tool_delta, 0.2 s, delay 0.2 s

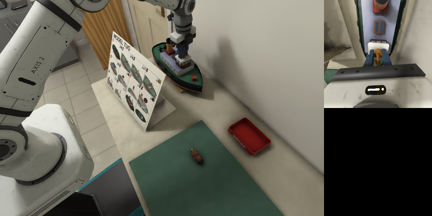R 51 498 651, 0 100 0, 78 0 63, 23. Base. Camera 675, -8 82 57, 99 10 0

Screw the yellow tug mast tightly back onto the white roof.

R500499500500500501523 B500500500
